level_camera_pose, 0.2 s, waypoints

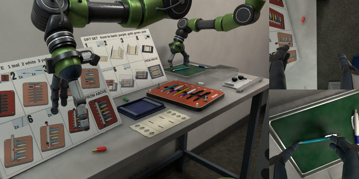R 262 414 1539, 14 99 8, 86 -17 48, 84, tips 0 -51 145, 12 50 147, -12 50 147. L -151 261 563, 0 100 0, 58 0 -82, 126, tips 0 75 145, 12 -74 147, -12 -74 147. Base. Camera 449, 0 34 94, 100 1 0
R566604635514599508586483548084t500500500i500500500m500500500 L462565391500600500558500418126t500500500i500500500m500500500 B500500500

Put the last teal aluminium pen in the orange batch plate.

R566604635514599509586483548085
